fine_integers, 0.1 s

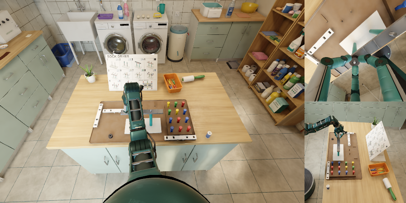R 604 162 1054, 0 0 -100, -89 -45 0, 21, tips 0 -20 151, 15 8 151, -17 10 151. Base. Head 5 49. Camera 107 5 1714, 66 5 -75, 8 -100 0
60428,16210,105428,26735,-16460,20,2118,0,-1982,15124,1450,837,15052,-1741,1005,15113,0,0,0,796,8535

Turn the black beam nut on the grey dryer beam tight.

60411,16408,106276,26683,-16532,9,2239,0,-2042,15116,1556,891,15056,-1842,1055,15114,0,0,2,806,8536
